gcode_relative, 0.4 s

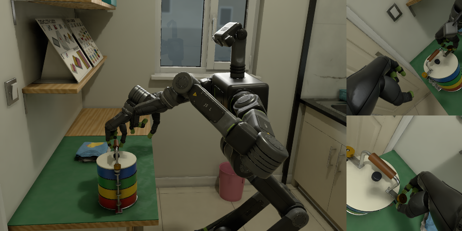R 530 97 202, 0 0 -100, 97 26 0, 13, tips 16 27 125, 15 66 125, 7 45 70, -10 42 62, -22 41 56. L 427 313 341, 21 -4 -98, -96 20 -21, 26, tips 15 -18 124, 15 -75 125, 6 -44 74, -10 -40 66, -21 -39 60. Base. Camera 432 1233 700, -11 -94 -31, -99 11 3

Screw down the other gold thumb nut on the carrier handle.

T1 G91 G1 X0.0 Y0.0 Z0.0 A0.0 B0.0 C0.0 S10.5
T1 M100 (thumb) -16.6 4.5 0.1
T1 M100 (index) 15.2 -4.7 0.1
